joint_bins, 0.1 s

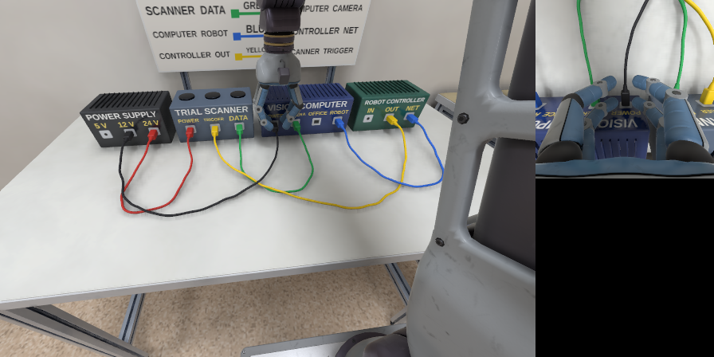R joints -11 16 98 1 70 -79, 811 99 911, -5 0 -100, 0 100 0, 21, tips 18 -19 147, 18 19 146, -18 19 147, -18 -19 147. Torso joints 196. Base. Head -7 43. Camera 332 180 1173, 72 -9 -68, -12 -99 0

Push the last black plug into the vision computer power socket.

127 122 127 128 135 129 78 128 125 127 128 131 128 128 131 128 128 125 128 128 128 128 128 128 128
